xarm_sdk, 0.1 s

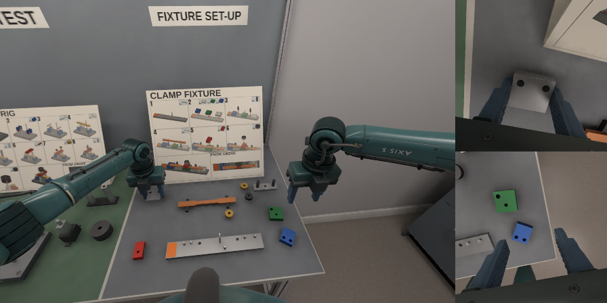R 414 -249 144, 0 -1 -100, -1 -100 1, 59. L 569 211 16, 0 -1 -100, 1 -100 1, 48. Base. Head -6 40. Camera 114 -9 581, 76 -8 -64, -10 -99 0
right.set_servo_cartesian([414.3, -249.0, 144.1, 179.4, 0.2, -0.5])
right.set_gripper_position(460)
left.set_servo_cartesian([569.4, 210.9, 16.3, 179.5, 0.0, 0.4])
left.set_gripper_position(371)
base.move(0.0, 0.0, 0.0)
head.move(-5.9, 40.1)

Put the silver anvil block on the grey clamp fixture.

left.set_servo_cartesian([569.3, 211.0, 16.2, 179.6, 0.0, 0.5])
left.set_gripper_position(291)
